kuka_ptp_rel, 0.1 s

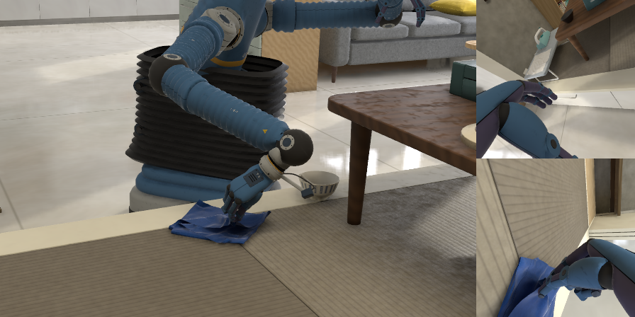R joints 80 84 -60 62 60 -113 84, 472 -1007 57, -43 34 -84, -55 -83 -5, 0, tips 16 29 144, 16 43 143, 6 36 75, -9 34 61. L joints 121 21 -58 114 62 -116 76, 703 -28 426, 0 0 -100, -100 0 0, 116, tips 15 27 139, 23 -111 142, 6 -111 142, -10 -112 137. Torso joints 10. Camera 993 -2520 749, -31 90 -32, 94 33 2

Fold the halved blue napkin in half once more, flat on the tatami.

R: PTP_REL {A1 -0.82, A2 2.18, A3 0.01, A4 3.27, A5 1.92, A6 1.61, A7 3.11}
